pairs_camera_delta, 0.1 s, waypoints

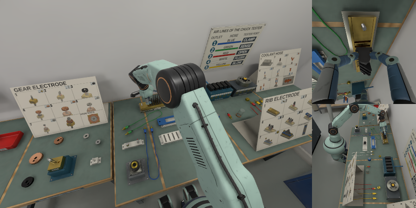R -36 -33 823, 23 47 86, 19 -88 43, 90, tips 0 -23 146, 20 12 147, -98 57 127. Base. Camera 650, 0 -69 -72

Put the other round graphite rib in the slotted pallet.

position x=+1 y=+2 z=+2 grip=-14 thumb thumb_x=+0 thumb_y=+5 thumb_z=-2 index index_x=-5 index_y=-6 index_z=-3 | base forward=+0 left=+0 turn_left=+0.0
